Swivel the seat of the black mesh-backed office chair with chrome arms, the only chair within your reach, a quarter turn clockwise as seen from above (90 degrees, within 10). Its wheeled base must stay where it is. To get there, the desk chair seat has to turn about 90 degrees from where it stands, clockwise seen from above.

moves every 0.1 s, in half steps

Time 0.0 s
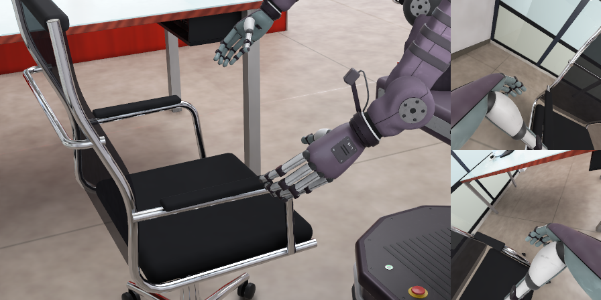C526 R502652717457558431441540570114t515476637i521609641m504609641r487610636l472611618e594539720 L526649544442552563560475576114t515524637i521391641m504391641r487390636l472389618e630545549

R502498499t500501500i500499500m500499500r500499500l500499500 L502498499
R491500496504502500500t500504501i500498500r500495500l500496502
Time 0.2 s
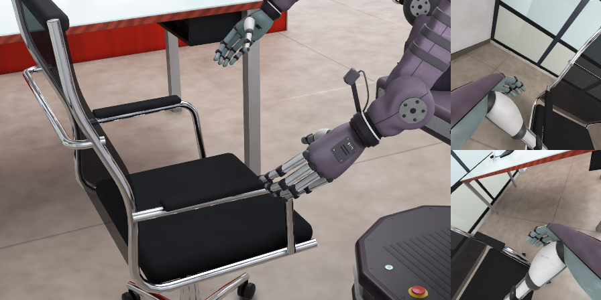C526 R502652717457558431442540570114t515477638i521609641m504609641r487609636l472610619e594539720 L526649544442552563560475576114t515524637i521391641m504391641r487390636l472389618e630545549

R473504487509504500500t500519505i500488501m500492500r500493500
R452508478517506498500t500507502i500495500m500495500r500495500l501494502
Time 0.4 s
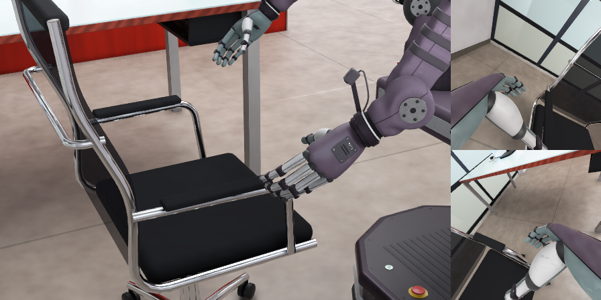C526 R499652716456560433442539572101t515487641i521601641m504604641r487604636l472607620e593539720 L526649544442552563560475576114t515524637i521391641m504391641r487390636l472389618e630545549

R438510472521506496500i500496500m500495500r500495500
R429510467525508496500t500499500m500499500r500495500l500495500
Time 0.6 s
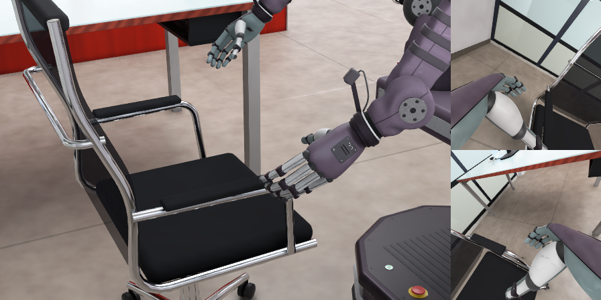C526 R494654714456564437444535575101t515486640i521601641m504603641r488601636l473603621e591540720 L526649544442552563560475576114t515524637i521391641m504391641r487390636l472389618e630545549

R435508471521508498500t500500499i500498500m500497500r500497500e450508465
R446506474519508497500t500503499i500496500m500495500r500495500l500496500e451506449
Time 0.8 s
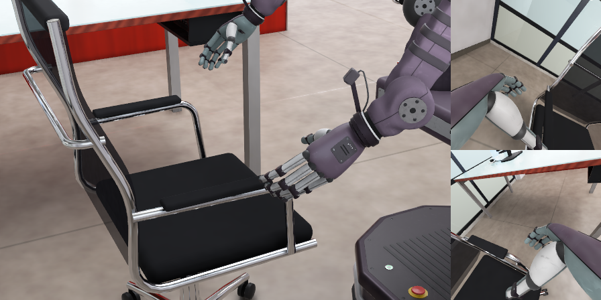C526 R489655711455568442446531579098t515487640i521600641m504601640r488599636l472601621e587541718 L526649544442552563560475576114t515524637i521391641m504391641r487390636l472389618e630545549

R456502480515506499500t500502499m500495500e451500437
R459500483515506499500i500496500m500495500l500498500e454498429
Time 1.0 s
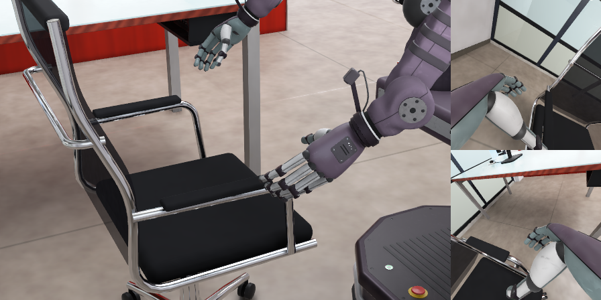C526 R485656710455571446448528581094t515489640i521597641m504597641r488596636l473598621e583541713 L526649544442552563560475576114t515524637i521391641m504391641r487390636l472389618e631545549

R462502484513506500500t500510501i500496500e453502423
R461502482513504500500t500520502i500490500m500495500e452504412
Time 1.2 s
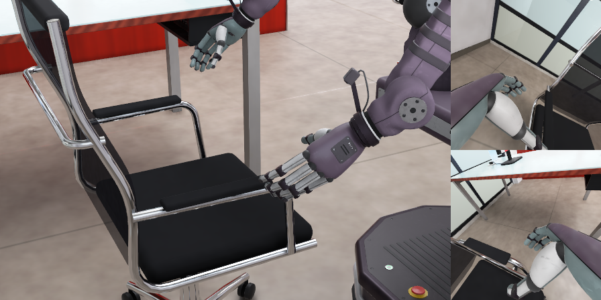C526 R482656709454573449449525582085t515494640i521594641m504595641r488596636l473598621e579541707 L526649544442552563560475576114t515524637i521391641m504391641r487390636l472389618e631545549

R455504478515506499500t500503500i500496500m500495500r500495500l500495500e444510389
R444510475519506497500t500498499m500498500e430526349
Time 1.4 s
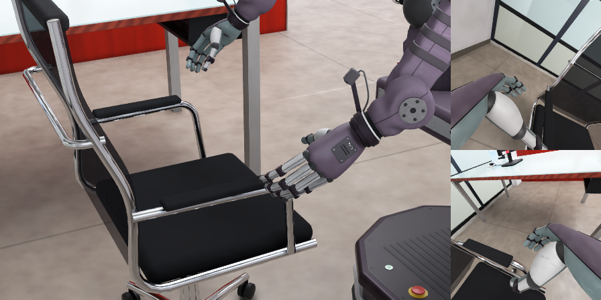C526 R478657708454575453450522584076t515500641i521590641m504592641r488593636l473595621e575542699 L526649544442552563560475576114t515524637i521391641m504391641r487390636l472389618e631545549

R434514469523508497500t500492499i500501500m500498500e422548304
R426516467528508497500t500496499e423578276
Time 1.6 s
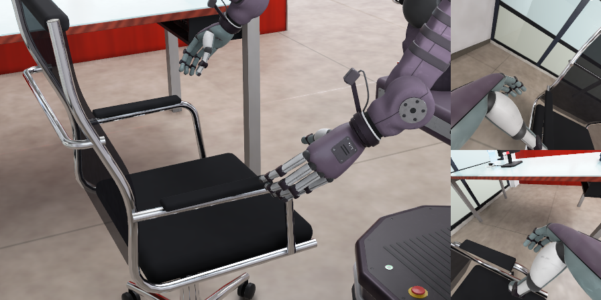C526 R473660705454579459453518586080t515495640i521591641m504591641r488591636l473593621e569545685 L526649544442552563560475576114t515524637i521391641m504391641r487390636l472389618e631545549

R423518466529510499500e434606270
R425524465529510499500e447634286
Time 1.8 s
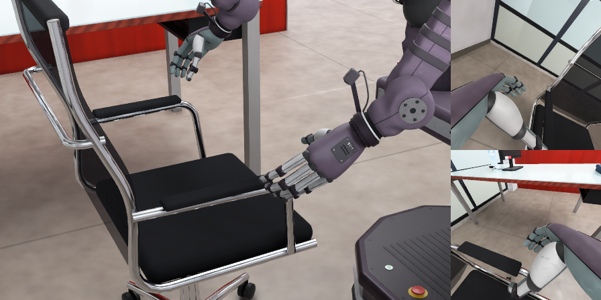C526 R466661703454582466455511588081t515494639i521591641m504590641r488591636l473593621e563552667 L526649544442552563560475576114t515524637i521391641m504391641r487390636l472389618e631545549

R434530469526510498500
R448532473522508500500
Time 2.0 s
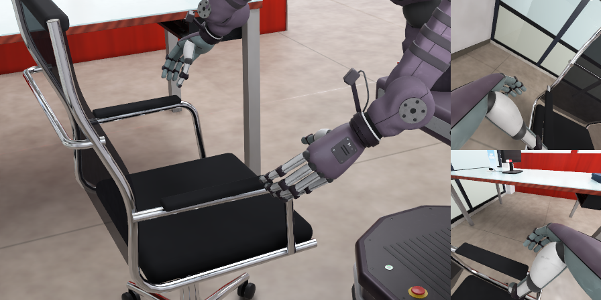C526 R460664701454585474457505590082t515494639i521591641m504590641r488591636l473593621e559564650 L526649544442552563560475576114t515524637i521391641m504391641r487390636l472389618e631545549

R466526482515506499500
hold
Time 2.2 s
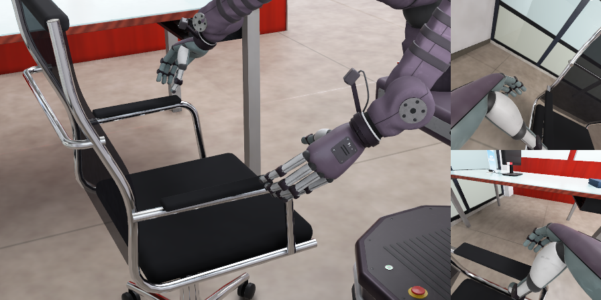C526 R458666699454586478458501591082t515494639i521591641m504590641r488591636l473593621e557573641 L526649544442552563560475576114t515524637i521391641m504391641r487390636l472389618e631545549

hold
hold
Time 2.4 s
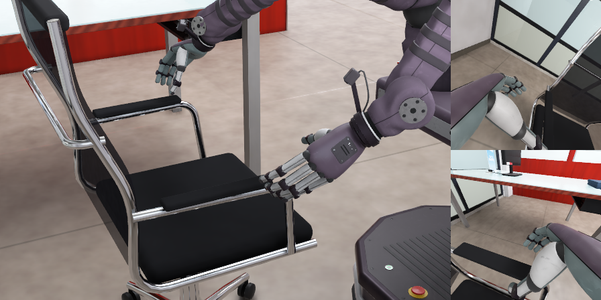C526 R457666699454586479459500591082t515494639i521591641m504590641r488591636l473593621e557576639 L526649544442552563560475576114t515524637i521391641m504391641r487390636l472389618e631545549

hold
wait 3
R504498503
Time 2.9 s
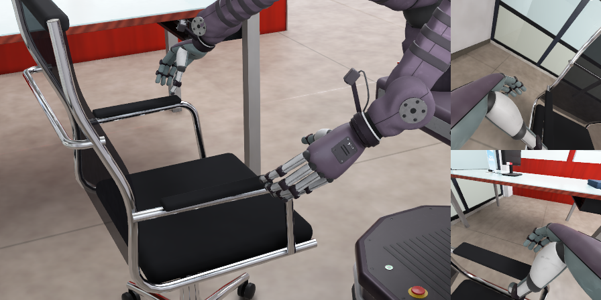C526 R457667699454586479459500591082t515494639i521591641m504590641r488591636l473593621e557577639 L526649544442552563560475576114t515524637i521391641m504391641r487390636l472389618e631545549

hold
hold
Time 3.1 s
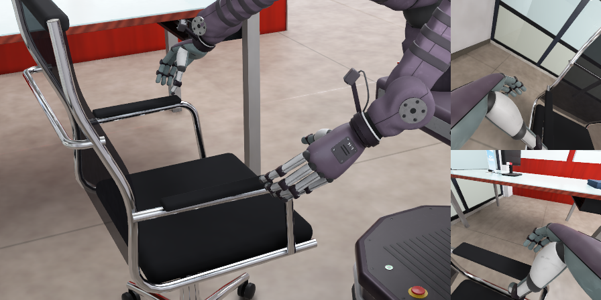C526 R457667699454586479459500591082t515494639i521591641m504590641r488591636l473593621e557576639 L526649544442552563560475576114t515524637i521391641m504391641r487390636l472389618e631545549

hold
R491520496t500503500i500498500m500498500r500498500l500498500
R480542492t500505501m500499500r500495500l500495500
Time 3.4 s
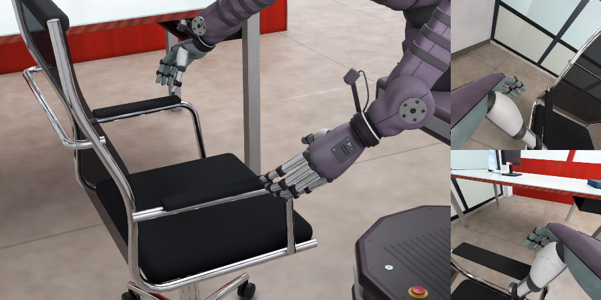C526 R457667699454586479459500591080t515495639i521590641m504590641r488590636l473592621e557577639 L526649544442552563560475576114t515524637i521391641m504391641r487390636l472389618e631545549

R468562487t500516501i500492499m500496499r500495500
R464568487501500502500t500509500i500491500m500490500r500491500l500491500
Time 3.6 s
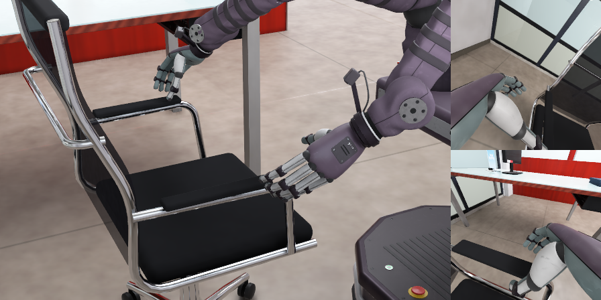C526 R455672698454586479459500591072t515501640i521587641m504588640r488586636l473589621e555581638 L526649544442552563560475576114t515524637i521391641m504391641r487390636l472389618e631545549

R468560487t500508499i500488500m500488500r500488500l500489500
R477548490t500505499i500488500m500488500r500488500l500489500
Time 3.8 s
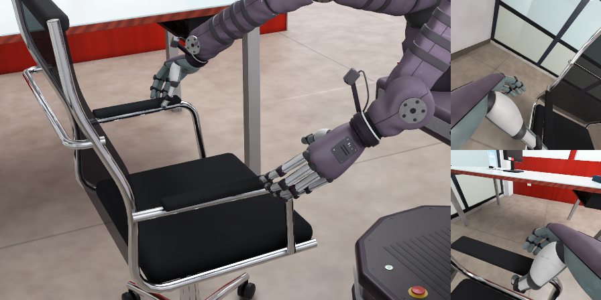C526 R452678697454586479459500591058t515507640i521579641m504580640r488579636l473582621e553587638 L526649544442552563560475576114t515524637i521391641m504391641r487390636l472389618e631545549

R486528494t500505500i500488500m500488500r500488500l500488500
R494514497t500505500i500488500m500488500r500488500l500488500
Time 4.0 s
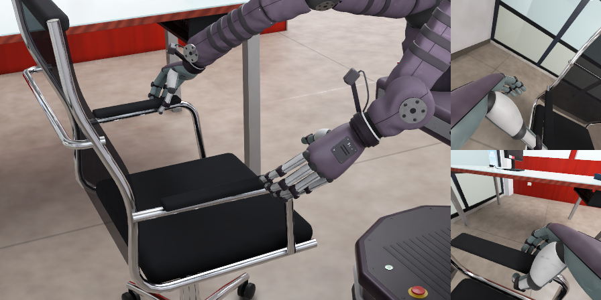C526 R450681696454586479459500591046t515511639i521571641m504573640r488572636l473574621e551591638 L526649544442552563560475576114t515524637i521391641m504391641r487390636l472389618e631545549

R497504499t500505500i500488500m500488500r500488500l500488500
R500500500t500506500i500488500m500488500r500488500l500488500
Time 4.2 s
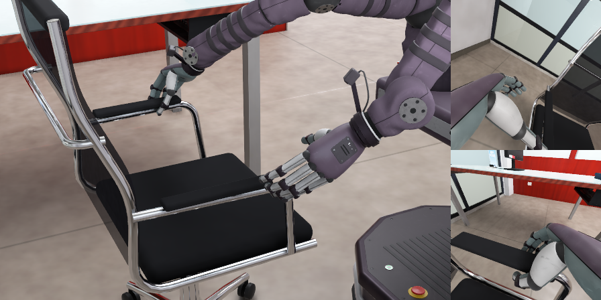C526 R450682696453586479459500591035t515514640i521563641m504564640r488563636l473566621e551592637 L526649544442552563560475576114t515524637i521391641m504391641r487390636l472389618e631545549

Rt500507500i500495500m500489500r500495500l500495500
Rt500510500i500494500m500495500r500495500l500494500
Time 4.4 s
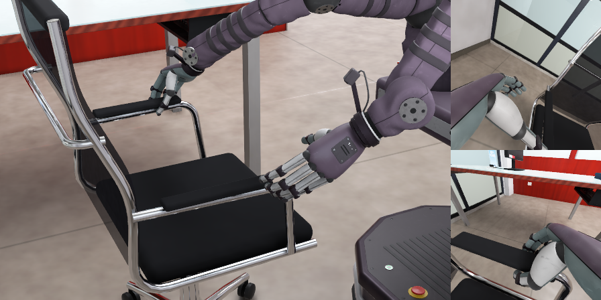C526 R449682696453586479459500591025t515517640i521557641m504557641r488557636l473560621e551592637 L526649544442552563560475576114t515524637i521391641m504391641r487390636l472389618e631545549

Rt500504499i500497499m500500499r500495500l500495500
Rt501513497i499492496m500499498
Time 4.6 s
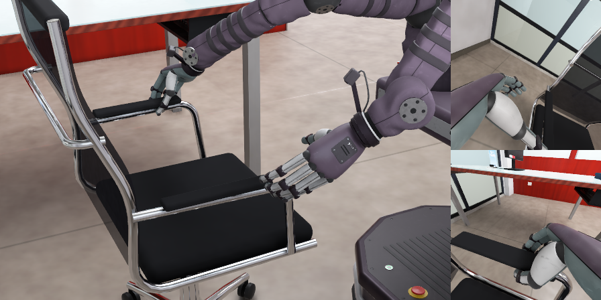C526 R450682696453586479459500591023t515518640i521557641m504555640r488555636l473557621e551592637 L526649544442552563560475576114t515524637i521391641m504391641r487390636l472389618e631545549

R507498505500502500500t502524494i499486494m500495498
R520496508500508500500t503532491i499484493m500493497
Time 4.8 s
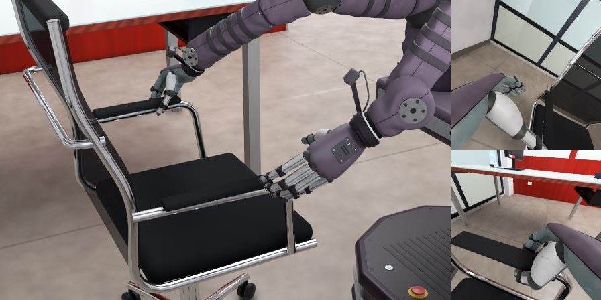C526 R450682696453586479459500591019t515521639i521555640m504554639r488553636l473555621e551592637 L526649544442552563560475576114t515524637i521391641m504391641r487390636l472389618e631545549

R540496511500516500500t503532490i499483493m500494497
R562496515500524500500t503533489i498479491m500490496r500496500l500497499
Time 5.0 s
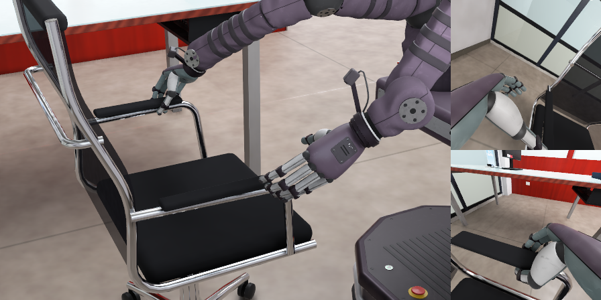C526 R451682696453586481462500592016t516524639i522555640m504554639r488552636l473556621e553594634 L526649544442552563560475576114t515524637i521391641m504391641r487390636l472389618e631545549

R583494515500534500500l500496499
R601494512499540498500t502531490 L503498501
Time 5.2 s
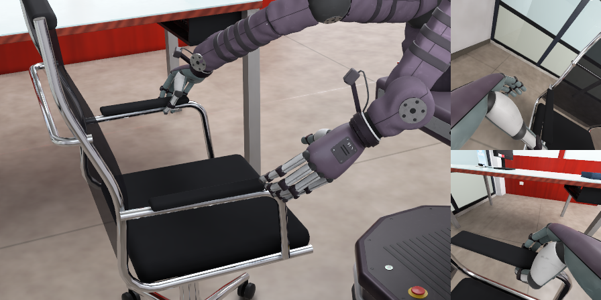C526 R457682697451586485470500595016t516524639i523555640m504553639r487550636l472555621e556597629 L526649544442552563560475576114t515524637i521391641m504391641r487390636l472389618e631545549

R612494507499544498500m501491496
R616494502500546500500
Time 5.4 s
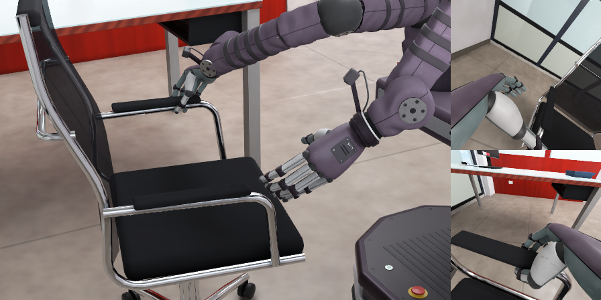C526 R466682698450586491482500598016t516524639i523555640m504553639r487549636l472555621e562602621 L526649544442552563560475576114t515524637i521391641m504391641r487390636l472389618e631545549

R616494493500546500500e589582415
R614494485500546500500e593582427 L501498502
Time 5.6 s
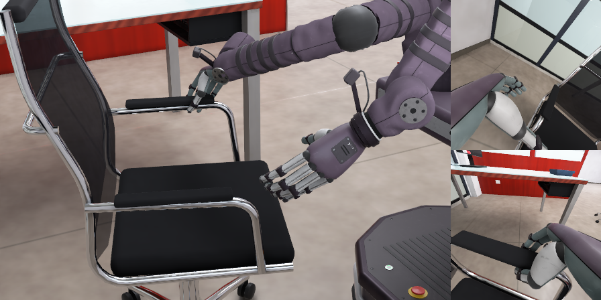C526 R475682698449586498495499600016t516523639i523555640m504553639r487549636l472554621e569609614 L526649544442552563560475576114t515524637i521391641m504391641r487390636l472389618e631545549

R614494476497546499500
R613494470497548499500e589546449 L501498502
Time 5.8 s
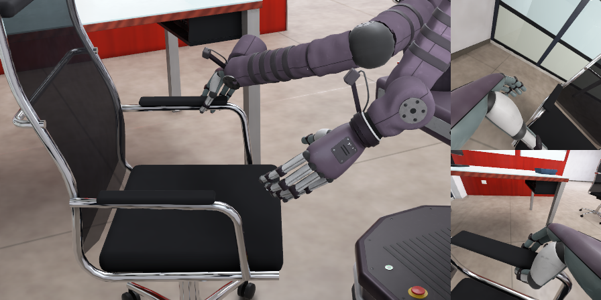C526 R482682697449586504505499600016t516523639i523555640m504553639r487549636l472554621e577616608 L526649544442552563560475576114t515524637i521391641m504391641r487390636l472389618e631545549

R609494463497548499500t501530490i496479491l501497499e585516455
R606492456500546500500e583494461
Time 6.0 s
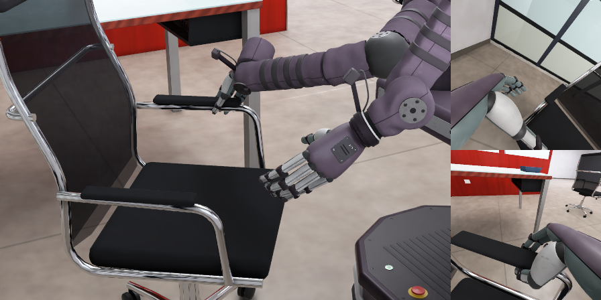C526 R493682694450586512523500597016t516523639i523555640m504553639r487549636l472554621e585620604 L526649544442552563560475576114t515524637i521391641m504391641r487390636l472389618e630545549

R602494449500546500500e577474466 Le500506500
R600494441497546499500i497480492e571460472 Le502504499
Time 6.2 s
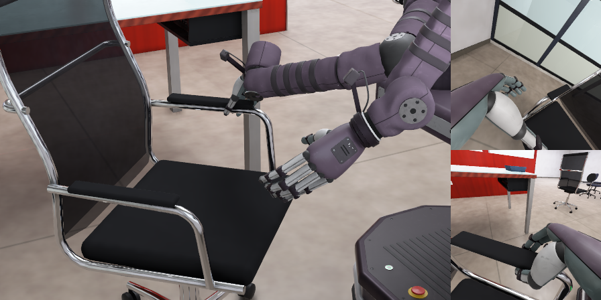C526 R501682691452586519535499594016t515523639i522555640m504553639r487549636l473554621e591619601 L526649544442552563560475576114t515524637i521391641m504391641r487390636l472389618e630545549

R596494434497546499500e562450476 Le502508499
R593494427497546499500e557446484
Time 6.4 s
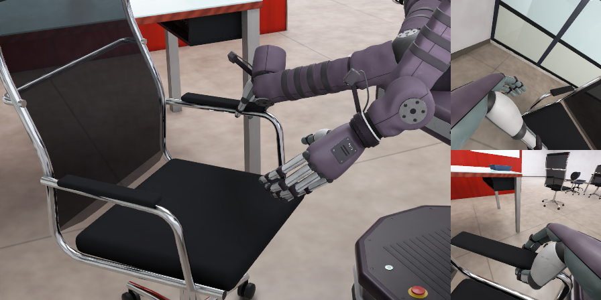C526 R509682686455586525548499588016t515523639i521554641m504553639r487549636l473554621e597616599 L526649544442552563560475576114t515524637i521391641m504391641r487390636l472389618e631545549

R585494421497546499500t503530491i498481492
R581494417497546499500
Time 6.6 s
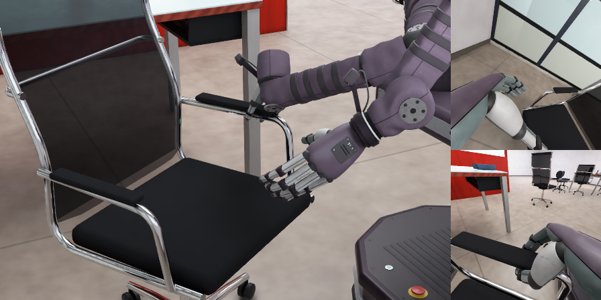C526 R516682680459585532559499581016t515523639i521554641m504553639r487549636l473554621e602613598 L526649544442552563560475576114t515524637i521391641m504391641r487390636l472389618e631545549

R575494411496546500500t503529491i499482492
R570494405496546500500
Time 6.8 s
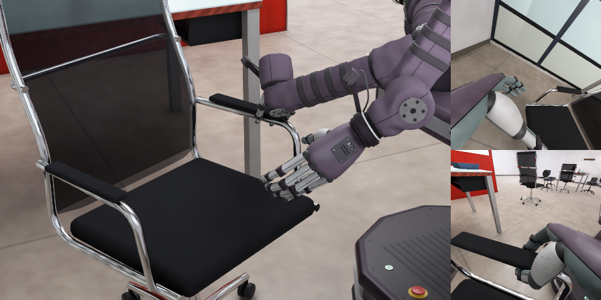C526 R523682674463585537569499572016t515523639i521554641m504553639r487549636l473554621e605612597 L526649544442552563560475576114t515524637i521391641m504391641r487390636l472389618e631545549

R563494404496546500500t503528492m500492496
R552494405496542500500
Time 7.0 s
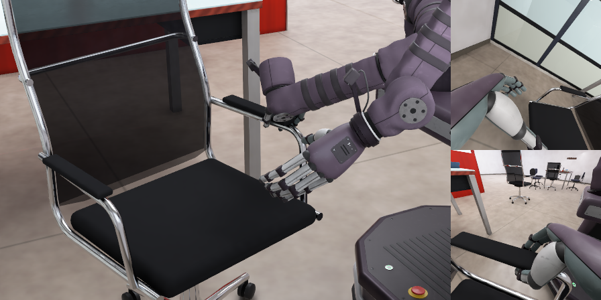C526 R528682666468585541578499562016t515523639i522554641m504552639r488549636l473554621e608611596 L526649544442552563560475576114t515524637i521391641m504391641r487390636l472389618e631545549

R542494412496538500500t502527492i497483492
R533492422496532500500i497484493m501493496e504494500
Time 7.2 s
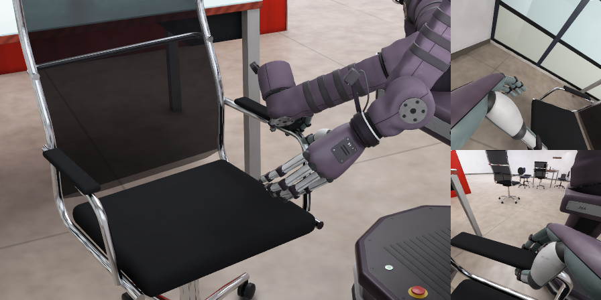C526 R531682661472585544584499555016t515522639i522554641m504552639r488549636l473554621e608610596 L526649544442552563560475576114t515524637i521391641m504391641r487390636l472389618e631545549

R526494434496526500500t503526492e502504499 Le496502500
R519494450496520500500t504528492
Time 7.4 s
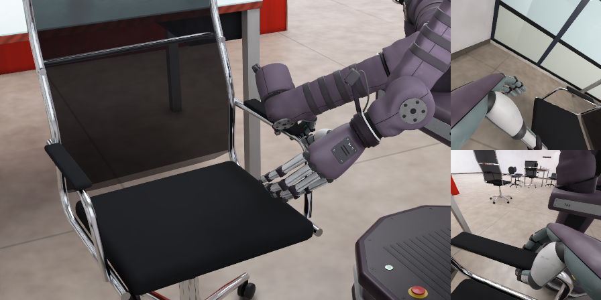C526 R534682653477585547589499545016t514522639i520554640m504552639r488549636l473554621e608611596 L526650544442552563560475576114t515524637i521391641m504391641r487390636l472389618e631546549

R512494467496512500500t504530491i499483493m500492496
R509494482t504532490i499482492
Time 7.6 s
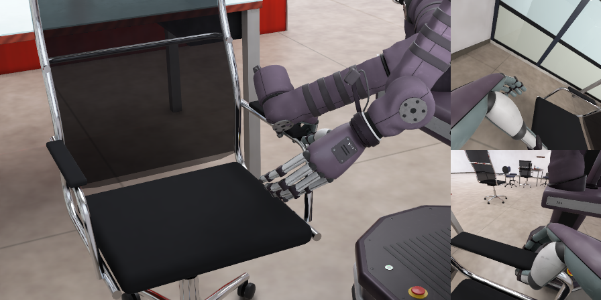C526 R535682650480585548591499541016t514522639i520553640m504552639r488549636l473553621e608611596 L526649544442552563560475576114t515524637i521391641m504391641r487390636l472389618e631545549

Rl500498499
R504494495496500502500
